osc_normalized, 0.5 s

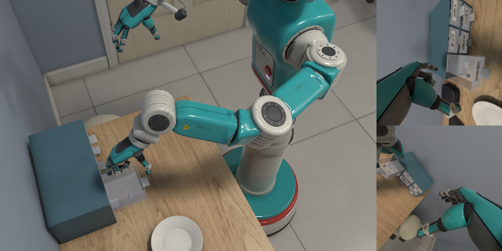R 415 14 297, 0 0 -100, 100 0 0, 63, tips 10 -8 81, 14 69 82, 3 70 83, -8 70 80, -19 69 68. L 515 199 150, 6 37 -93, -90 42 11, 46, tips 10 7 79, 10 -70 80, 4 -28 49, -7 -27 44, -14 -26 39. Camera 555 582 842, -23 -52 -82, -92 40 0

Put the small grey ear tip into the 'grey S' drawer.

[0.000, 0.000, 0.000, 0.000, 0.000, 0.000, -1.00, 0.000, 0.000, 0.000, 0.000, 0.000, 0.000, 0.000, 0.000, 0.000, 0.000, 0.000, 0.000, 0.000, 0.000, 0.000, -0.213, 0.067, 0.108, 0.000, 0.000, 0.000, -0.46, 0.000, 0.000, 0.000, 0.000, 0.000, 0.000, 0.000, 0.000, 0.000, 0.000, 0.000, 0.000, 0.000, 0.000, 0.000]
